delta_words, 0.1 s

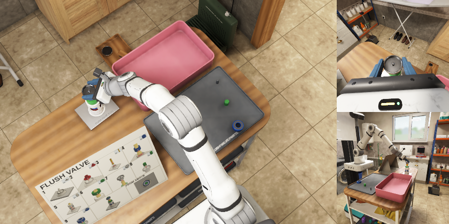R -326 1456 682, -77 61 18, 24 2 97, 52. Base. Camera 1654, -1 93 38, 100 2 0

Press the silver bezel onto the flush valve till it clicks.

R down 1 tipaway 0 close 9 B500500500
